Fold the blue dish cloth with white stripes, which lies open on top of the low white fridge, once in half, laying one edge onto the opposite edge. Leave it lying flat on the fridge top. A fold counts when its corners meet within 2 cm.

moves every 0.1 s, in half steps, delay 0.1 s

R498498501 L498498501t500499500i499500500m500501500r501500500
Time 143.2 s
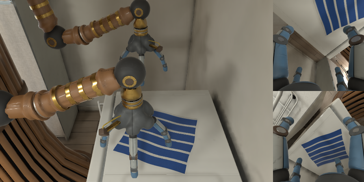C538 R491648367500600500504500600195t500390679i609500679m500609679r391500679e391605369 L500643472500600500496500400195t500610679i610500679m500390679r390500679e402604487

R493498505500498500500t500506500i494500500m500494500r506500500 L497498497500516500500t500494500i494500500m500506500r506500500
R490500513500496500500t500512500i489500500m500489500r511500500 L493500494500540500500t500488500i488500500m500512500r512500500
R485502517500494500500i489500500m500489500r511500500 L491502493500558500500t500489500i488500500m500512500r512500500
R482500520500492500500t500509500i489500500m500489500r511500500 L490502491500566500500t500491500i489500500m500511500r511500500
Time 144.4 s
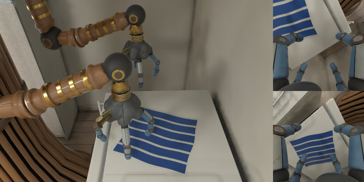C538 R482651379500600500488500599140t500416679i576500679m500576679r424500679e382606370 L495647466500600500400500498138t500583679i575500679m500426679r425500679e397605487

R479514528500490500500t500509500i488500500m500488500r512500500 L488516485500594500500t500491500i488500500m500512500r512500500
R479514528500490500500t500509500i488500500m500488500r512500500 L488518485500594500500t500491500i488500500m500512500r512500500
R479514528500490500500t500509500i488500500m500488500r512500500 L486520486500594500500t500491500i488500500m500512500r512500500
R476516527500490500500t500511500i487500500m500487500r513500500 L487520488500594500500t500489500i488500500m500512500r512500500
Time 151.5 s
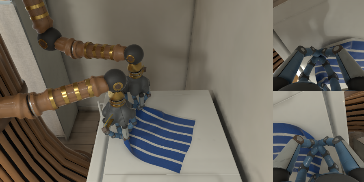C538 R475679404499600500461500592000t500486672i514499671m501506666r489501670e377606371 L493679448500600500592500540003t500514674i508502670m499491671r488499673e394605486

R494490496t500509495i482501490r515499491 L497488497t500487492r520501487
Rr516499491
Ri481501488m499491495
Rt500510495r517499490 Li485498491
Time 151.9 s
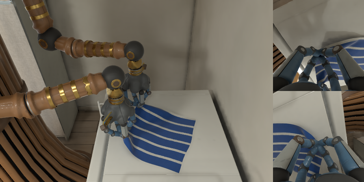C538 R474676403500600500461500592000t500487672i513499672m501505668r488501671e376606370 L492676448500600500592500539003t500514674i508502670m499491671r488499673e395605486

Rt500510494m499490494r518499489
R501500504t500511494i480501487 Lm501517489
R501500504m499489493 L501502504i485498490
R501500502t500511493r519499488 Lt500486492
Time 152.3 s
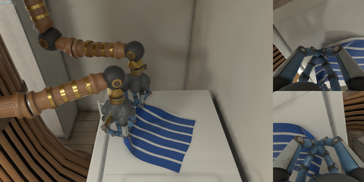C538 R475676404500600500461500592000t500487673i513499673m501505668r488501672e376606370 L493676448500600500592500539003t500514674i507502671m499491672r488499673e395605485

Ri479500486 Lr521501486
Rt500511493
Lt500486491i484498489m501518488
Rt500512493
Rm499488493
Rr520499488
Ri478501486
Rm499488492
Rt500513491r521499486
R498498501m499487491
R500482500 L500482500
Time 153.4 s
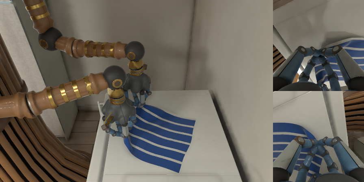C538 R475676404500600500461500592000t500487674i512499674m501505669r489501673e376606371 L493676448500600500592500540003t500513675i508502671m499491672r488498674e395605486

R501458497 L502458499
R502434495499500498500 L504432499499500498500
R503414497499500496500 L506412498
R504404499497500493500 L504404499497500493500
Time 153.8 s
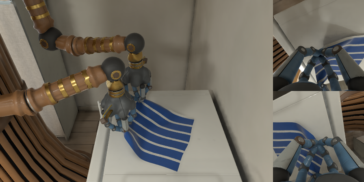C538 R476665403501600500461501592000t500487674i512499674m501505669r489500673e377606371 L494665448501600499592499540003t500513675i508502671m499491672r488498674e396605485

R504402499492500486500 L504404499494500485500
R502404499491500482500 L502404499493500481500
R500404500490500480500 L500402500492500480500
R500404500490500480500 L500404500492500480500
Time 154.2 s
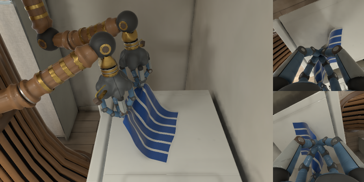C538 R478643403513599495461510592000t500487674i512499674m501504669r489500673e376606371 L495643448513599495591490540003t500513675i508502671m499491672r488498674e393605486

R502404499492500480500 L501404497492500480500
R513414495493500481500 L512414493493500481500
R530426488491500482500 L529426486493500483500
R548466481495500493500 L549466478498502494500
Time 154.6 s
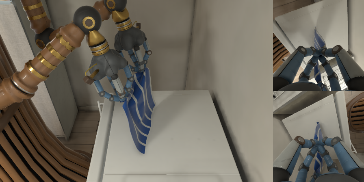C538 R480623401528595489464521591000t500487674i512499674m501504669r489501673e376606371 L498623447528595489589478541003t500513675i508502671m499491672r488498674e391605486

R565520474504500509500 L564520472504500509500
R573556471507500519500 L573554471507500519500
R571564472508500520500 L569564473508500520500
R562568473508500520500 L561568474507500519500
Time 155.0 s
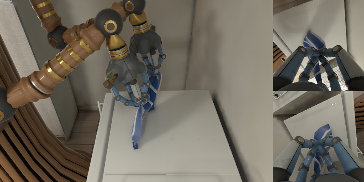C538 R495629396520598491462516591000t500487674i512499674m501505669r489501673e389605373 L513629441520598492590484540003t500513675i508502671m499491672r488498674e407603483

R554570474509500518500 L555570476507500519500
R551570478509500518500 L553572477507500519500
R553574477509500518500 L553574477507500519500
R549572478508500514500 L548572481505500513500
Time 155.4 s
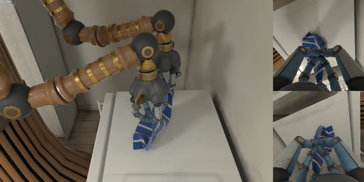C538 R508645391504600498460504592000t500487674i512499674m501505669r489501673e403603374 L525645435504600498592497539003t500513675i508502671m499491672r488498674e426596479

R542566481 L541566484
R532558487 L531558486
R520550492 L522550489
R496536501 L498536501
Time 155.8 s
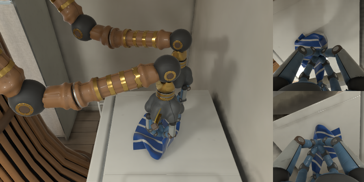C538 R517660387499600501461499592000t500487674i512499674m501505669r489501673e413600374 L535660432499600500592501539003t500513675i508502671m499491672r488498674e438589474

R463522515 L463522515
R440520524 L440522524499500498500
R435528526 L433532527
R452526519 L452528519
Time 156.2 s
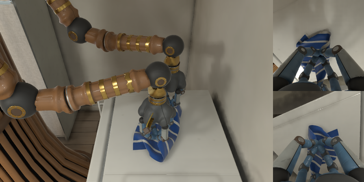C538 R509666390500600500460500592000t500487674i512499674m501505669r489501673e407602374 L527666435500600500592500539003t500513675i508502671m499491672r488498674e433593476

R480512510 L480512510
hold
R502502499 L502502499
hold
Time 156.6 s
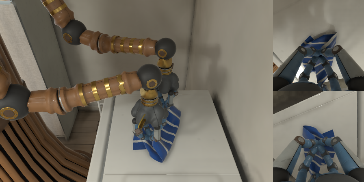C538 R505669392500600500460500592000t500487674i512499674m501505669r489501673e402603374 L523669437500600500592500539003t500513675i508502671m499491672r488498674e427596478

hold
hold
R494496500 L494496500
R493496498 L494494500
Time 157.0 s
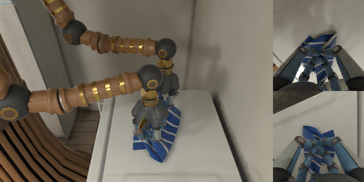C538 R505669392500600500460500592000t500487674i512499674m501505669r489501673e402603374 L523669437500600500592500539003t500513675i508502671m499491672r488498674e426596478

L496496500
R496498501
hold
hold
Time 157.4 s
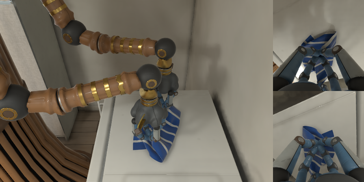C538 R504669392500600500460500592000t500487674i512499674m501505669r489501673e401603373 L522669436500600500592500539003t500513675i508502671m499491672r488498674e426596478

hold
hold
R501476497 L500474500
R503450497 L502448499
R507428497 L507428497
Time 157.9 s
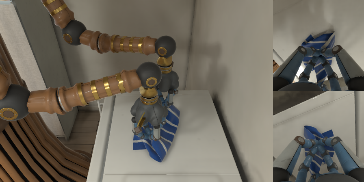C538 R504665391500600500461500592000t500487674i512499674m501505669r489501673e401603373 L522665436500600500592500539003t500513675i508502671m499491672r488498674e426596478

R511416496 L509418496
R517410493 L515412494
R522412491498500501500 L522414491500500500500
R532420487496500495500 L533418487498500494500
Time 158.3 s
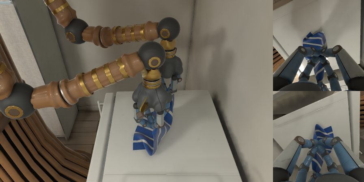C538 R507647390501600500461500592000t500487674i512499674m501505669r488501673e406602374 L525647435501600500592499539003t500513675i508502671m499491672r488498674e430594478

R543428483496500489500 L540430482496500489500
R550446480496500489500 L548448479496500489500
R552466479 L551466478
R552482479500500500500 L550482480501500502500
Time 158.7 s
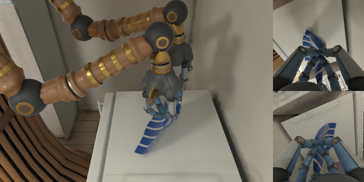C538 R518633386507600497461505592000t500487674i512499674m501505669r488501673e414600374 L536633431508600497592494540003t500513675i508502671m499491672r488498674e437590476

R546492482501500504500 L545492482502500506500e554458474
R523496489501500504500 L524496490
R503496497 L503496497
hold
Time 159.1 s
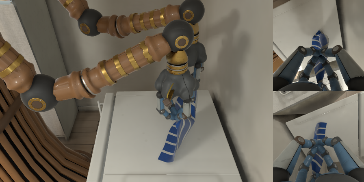C538 R526632382504600498461503592000t500487674i512499674m501505669r488501673e424595374 L544632427504600499592497539003t500513675i508502671m499491672r488498674e447583472

hold
R497498503 L497498503
hold
R503502501 L503500501
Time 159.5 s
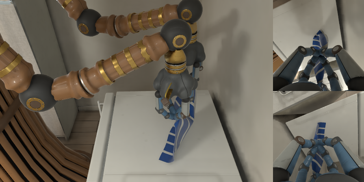C538 R525632383505600498461504592000t500487674i512499674m501505669r488501673e424596374 L543632428505600498592496539003t500513675i508502671m499491672r488498674e447583472

R504502500 L504502500
R503500501 L503502501
hold
hold
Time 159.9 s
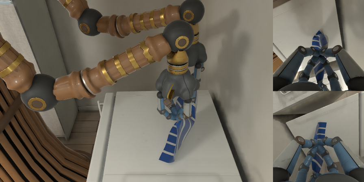C538 R527632383505600498461503592000t500487674i512499674m501505669r488501673e424595374 L545632428505600498592496539003t500513675i508502671m499491672r488498674e447583472

L496496501
hold
hold
hold
hold
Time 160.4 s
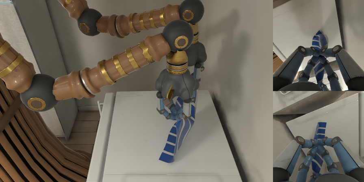C538 R527632383505600498461504592000t500487674i512499674m501505669r488501673e424595374 L545632428505600498592496539003t500513675i508502671m499491672r488498674e447583472

hold
R496494501 L498494501
R496480501e507478506 L498480501e506476498
R498464501e507460506 L496464501e506458498
R498452501e510452503 L496452501e506450498
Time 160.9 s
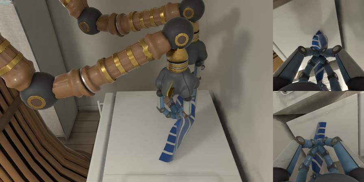C538 R527629383505600498461503592000t500487674i512499674m501505669r488501673e424594374 L545629428505600498592496539003t500513675i508502671m499491672r488498674e447581472

R496448501e511454500 L496448501e508452499
R498450501e511456500 L498450501e510452498
R498456501e509456501 L499456503e507454497
R498460501e507456502 L498460501e507454497
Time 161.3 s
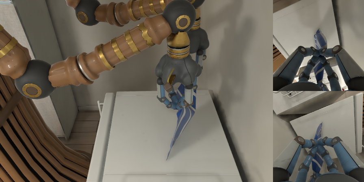C538 R527618383505600498461504592000t500487674i512499674m501505669r488501673e425584375 L545618428505600498592496539003t500513675i508502671m499491672r488498674e448571472

R498464501e506456500 L496464501e506454500
R496476501e504462499 L496476501e504460499
hold
hold
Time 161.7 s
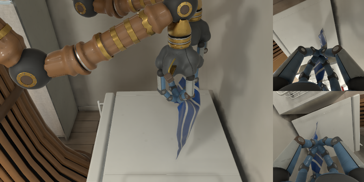C538 R527612383505600498461503592000t500487674i512499674m501505669r488501673e424576375 L545612428505600498592496539003t500513675i508502671m499491672r488498674e447563472

hold
hold
hold
hold
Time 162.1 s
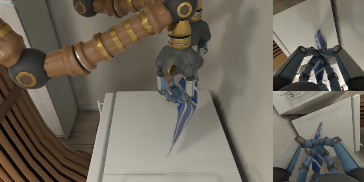C538 R527612383505600498461503592000t500487674i512499674m501505669r488501673e424575374 L545612428505600498592496539003t500513675i508502671m499491672r488498674e447563472

hold
hold
hold
hold
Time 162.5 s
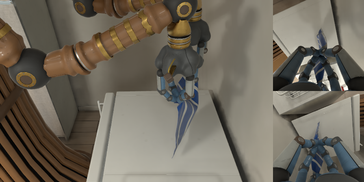C538 R526612383505600498461504592000t500487674i512499674m501505669r488501673e424575374 L545612428505600498592496539003t500513675i508502671m499491672r488498674e447563472

hold
hold
hold
hold
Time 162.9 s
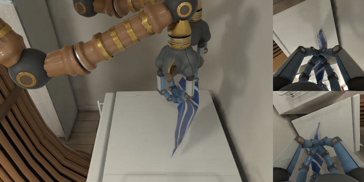C538 R527612383505600498461503592000t500487674i512499674m501505669r488501673e424575374 L545612428505600498592496539003t500513675i508502671m499491672r488498674e447563472

hold
hold
hold
hold
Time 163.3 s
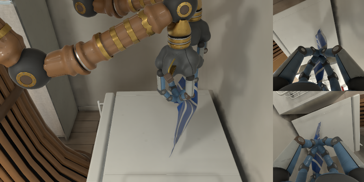C538 R527612383505600498461504592000t500487674i512499674m501505669r488501673e424575374 L545612428505600498592496539003t500513675i508502671m499491672r488498674e447563472

hold
hold
hold
hold
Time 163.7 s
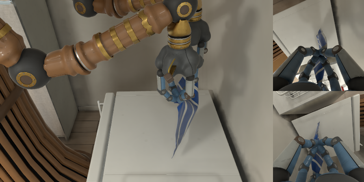C538 R527612383505600498461503592000t500487674i512499674m501505669r488501673e424575374 L545612428505600498592496539003t500513675i508502671m499491672r488498674e447563472

hold
hold
hold
hold
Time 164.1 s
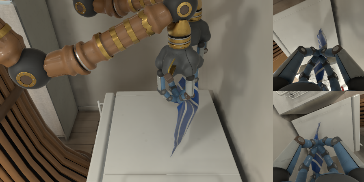C538 R527612383505600498461504592000t500487674i512499674m501505669r488501673e424575374 L545612428505600498592496539003t500513675i508502671m499491672r488498674e447563472

hold
hold
hold
hold
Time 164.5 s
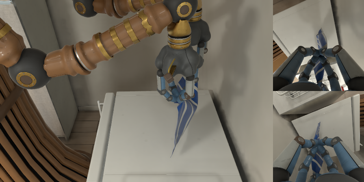C538 R527612383505600498461504592000t500487674i512499674m501505669r488501673e424575374 L545612428505600498592496539003t500513675i508502671m499491672r488498674e447563472

hold
hold
hold
hold
hold
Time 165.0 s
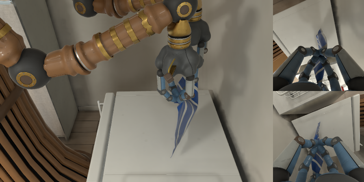C538 R527612383505600498461503592000t500487674i512499674m501505669r488501673e424575374 L545612428505600498592496539003t500513675i508502671m499491672r488498674e447563472

hold
hold
hold
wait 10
R481494507499500496500 L481498507499500496500
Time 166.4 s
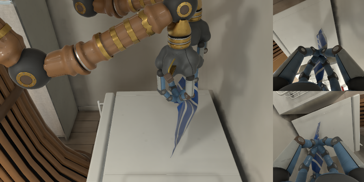C538 R527612383505600498461503592000t500487674i512499674m501505669r488501673e424575374 L545612428505600498592496539003t500513675i508502671m499491672r488498674e447563472

R465492514497500493500 L463498515497500493500
R444488522496500489500 L444498522496500489500
R430486530495500487500 L429498528495500487500
R419486534493500488500 L416498533496500489500
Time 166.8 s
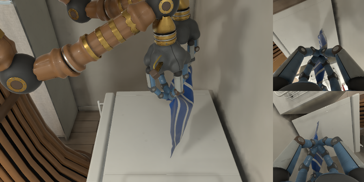C538 R518611386512599496461508592000t500487674i512499674m501505669r488501673e416579375 L536612431512599496591491540003t500513675i508502671m499491672r488498674e438569475

R411484537494500490500 L411500537496500489500
R408486539496500489500 L407504537496500489500
R408490539496500489500 L404506536496500491500
R410492538497500493500 L407508537497500493500
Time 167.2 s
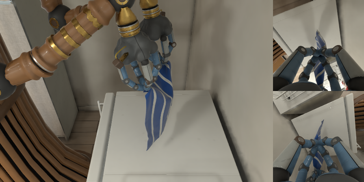C538 R499607394522597492462516591000t500487674i512499674m501505669r488501673e396584374 L517612439521597492590484540003t500513675i508502671m499491672r488498674e415580482

R413492535497500497500 L411508535499500496500
R420496532497500499500 L419506530499500498500
R430500530499500498500 L429504528499500496500
R446502521499500496500 L446502521
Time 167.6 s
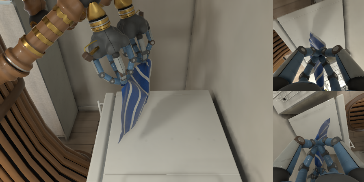C538 R480606402526596490463519591000t500487674i512499674m501505669r488501673e379586372 L498613446526596490589481541003t500513675i508502671m499491672r488498674e392585486

R459500516 L459502516499500498500
R472500511 L472502511
R483500505 L483500507
R492500501
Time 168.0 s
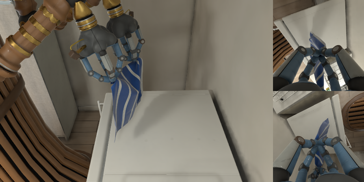C538 R472606405527596489463520591000t500487674i512499674m501505669r488501673e371586370 L490614449527596489589479541003t500513675i508502671m500491672r488498674e380586488

R496500501 L496498500
hold
hold
hold
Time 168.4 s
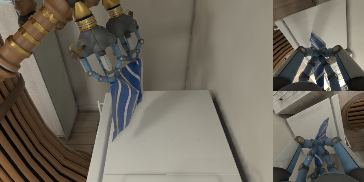C538 R472606405527596489463520591000t500487674i512499674m501505669r488501673e370586370 L490614450527596489589480541003t500513675i508502671m500491672r488498674e379586488

hold
R496498500
R495496498 L495498498
hold
hold
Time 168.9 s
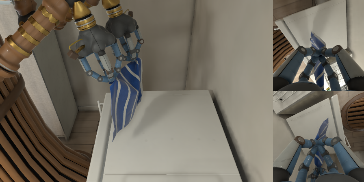C538 R471606405527596490463520591000t500487674i512499674m501505669r488501673e370586370 L489614449527596489589480541003t500513675i508502671m500491672r488498674e379586488

hold
hold
R497498499499500498500
hold
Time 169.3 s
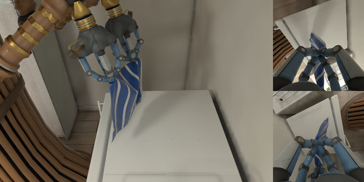C538 R471606405527596490463520591000t500487674i512499674m501505669r488501673e370586370 L489614449527596489589480541003t500513675i508502671m500491672r488498674e379586488

hold
hold
hold
hold
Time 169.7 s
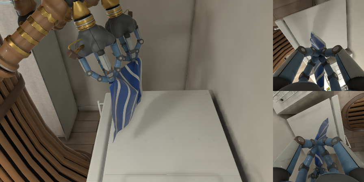C538 R471606405527596489463521591000t500487674i512499674m501505669r488501673e370586370 L489613449527596489589480541003t500513675i508502671m500491672r488498674e379586488

hold
hold
hold
hold
hold
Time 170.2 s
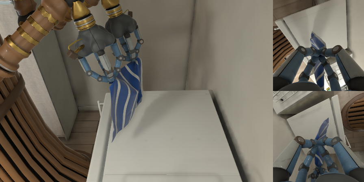C538 R471606405527596489463521591000t500487674i512499674m501505669r488501673e370586370 L489614449527596489589480541003t500513675i508502671m500491672r488498674e379586488

hold
hold
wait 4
R509506496501500504500 L509508494501500504500
R524512490503500507500 L523518489502500506500
